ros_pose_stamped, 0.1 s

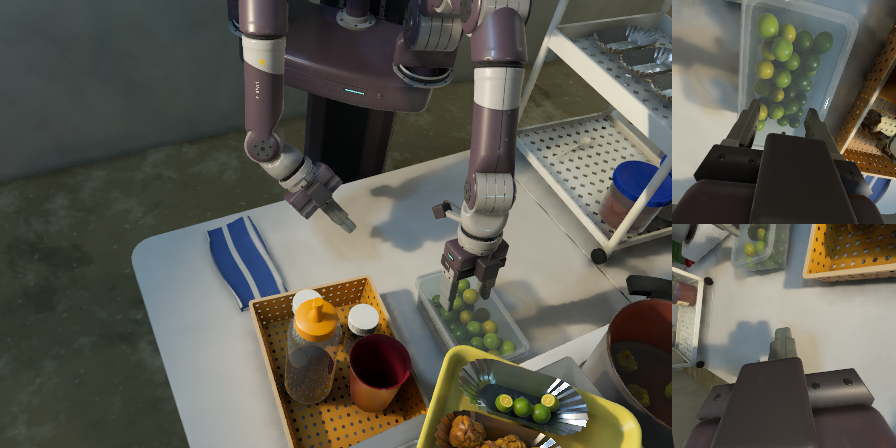R 419 156 95, -1 76 -66, 76 -42 -50, 0. L 492 399 94, 13 12 -99, 67 -74 0, 65. Camera 1142 304 907, -65 -15 -74, -33 94 9
right_pose: {position: {x: 0.4190, y: 0.1562, z: 0.0947}, orientation: {x: -0.824, y: -0.385, z: -0.169, w: 0.379}}
right_gripper: {position: 0.0000}
left_pose: {position: {x: 0.4917, y: 0.3986, z: 0.0944}, orientation: {x: -0.931, y: -0.356, z: -0.081, w: 0.031}}
left_gripper: {position: 0.0646}

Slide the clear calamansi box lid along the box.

right_pose: {position: {x: 0.4191, y: 0.1561, z: 0.0949}, orientation: {x: -0.824, y: -0.385, z: -0.169, w: 0.379}}
left_pose: {position: {x: 0.4750, y: 0.3843, z: 0.0890}, orientation: {x: -0.931, y: -0.356, z: -0.076, w: 0.032}}
left_gripper: {position: 0.0648}
